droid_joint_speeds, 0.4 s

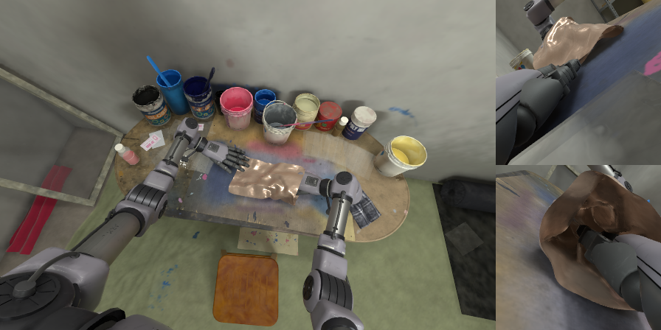R joints 27 -8 66 51 -91 -87, 515 -22 477, -1 36 -93, -4 93 36, 29, tips 55 104 74, 30 143 97, 5 153 102, -20 145 98, -44 122 86. L joints 28 19 54 77 -92 -98, 506 260 456, 4 -39 -92, -7 92 -40, 30, tips 56 -104 74, 30 -143 96, 5 -154 102, -20 -145 97, -44 -122 86. Torso joints 157. Base. Camera 215 27 1248, 38 18 -91, 42 -91 0

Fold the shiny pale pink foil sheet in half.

[0.00, 0.00, -0.04, 0.01, -0.02, -0.05, 0.70, 0.000, 0.000, 0.000, 0.000, 0.000, 0.000, 0.000, 0.000, 0.000, 0.000, 0.000, 0.000, 0.000, 0.000, 0.000, -0.02, -0.12, 0.08, -0.09, 0.05, 0.08, 0.84, 0.000, 0.000, 0.000, 0.000, 0.001, 0.003, 0.000, 0.003, -0.001, 0.000, 0.000, 0.000, 0.000, 0.000, 0.000, 0.000, 0.000, 0.000, 0.000]
